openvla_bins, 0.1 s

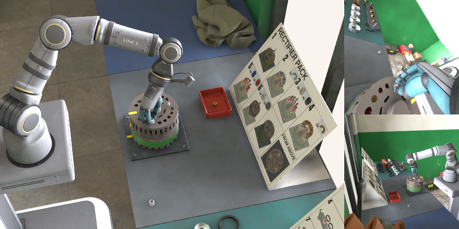R -60 12 1493, 2 65 76, -65 58 -49, 5, tips 12 31 104, 19 48 105, 4 49 104. Base. Camera 1279, -2 -65 -76

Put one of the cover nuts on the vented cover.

128 128 128 128 128 128 0 124 117 132 130 133 130 128 133 131 128 128 128
